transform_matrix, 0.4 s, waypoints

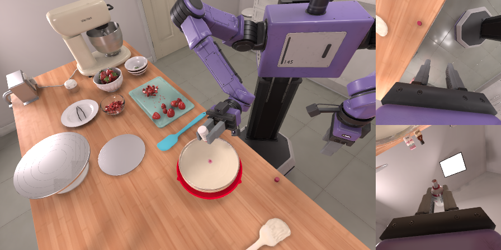R 564 -362 1137, 86 -50 11, 46 85 26, 25. L 517 -4 1066, 0 0 -100, -94 34 0, 40. Camera 883 -318 1593, -61 -17 -78, -15 98 -10
right matrix: 0.224 0.457 0.861 0.564 0.171 0.851 -0.496 -0.362 -0.959 0.259 0.112 1.137; gripper: 0.025
left matrix: -0.340 -0.941 -0.003 0.517 -0.941 0.340 0.003 -0.004 -0.002 0.004 -1.000 1.066; gripper: 0.040

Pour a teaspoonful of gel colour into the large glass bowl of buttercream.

right matrix: 0.223 0.458 0.861 0.564 0.175 0.850 -0.497 -0.362 -0.959 0.262 0.110 1.137; gripper: 0.018
left matrix: -0.327 -0.945 0.003 0.517 -0.945 0.327 -0.001 -0.004 0.000 -0.003 -1.000 1.066
